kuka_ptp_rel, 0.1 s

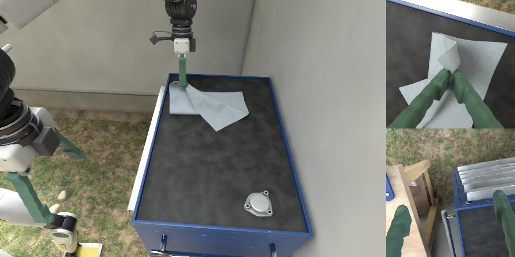R joints 155 5 -103 109 -68 33 -164, 433 -16 197, 0 0 -100, 0 100 0, 124. L joints 144 46 -128 75 -72 33 123, 625 459 107, 1 -20 -98, -9 98 -20, 2. Torso joints 467. Camera 711 -217 599, -5 67 -74, 100 7 0

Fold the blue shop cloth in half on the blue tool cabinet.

L: PTP_REL {A1 -1.86, A2 1.08, A3 -0.33, A4 -1.88, A5 1.28, A6 0.63, A7 -2.35}
